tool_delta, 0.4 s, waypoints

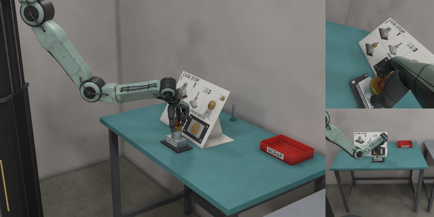R 62 799 1887, 0 100 0, 47 0 88, 60, tips 20 16 149, 31 95 150, 8 95 150, -13 49 75. Base. Camera 907, 0 35 94, 100 1 0

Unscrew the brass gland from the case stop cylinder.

R471543499500500512498t500502500i500500500m500500500r500499504 B500500500
